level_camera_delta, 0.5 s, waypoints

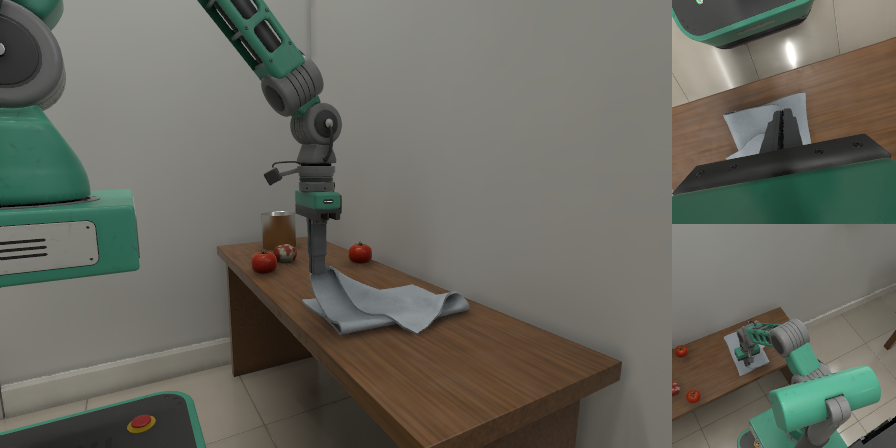R -37 202 719, 0 100 0, -41 0 91, 4. Camera 288, 0 17 99, 100 1 0

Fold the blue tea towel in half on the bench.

R490554519501501500496
